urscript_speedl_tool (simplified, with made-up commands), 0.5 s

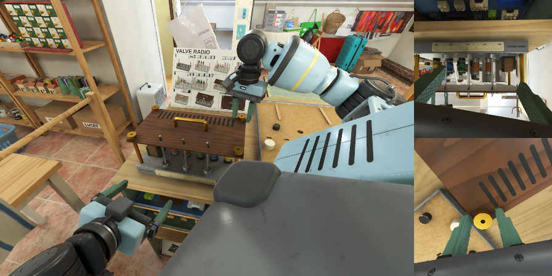R 116 312 487, 0 100 0, -83 0 56, 39. L -146 365 224, 21 45 87, -92 -20 33, 110. Base. Head -55 40. Camera 1320, 0 64 77, 100 0 0

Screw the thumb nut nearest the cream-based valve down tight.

right: speedl(in_tool([0.000, 0.000, 0.000, -0.01, 0.00, -1.17]), a=5)
right: rq_move(164)
left: speedl(in_tool([0.000, 0.000, 0.000, 0.00, 0.00, 0.00]), a=5)
left: rq_move(0)
set_base([0.000, 0.000, 0.000])
set_head([0.00, 0.00])
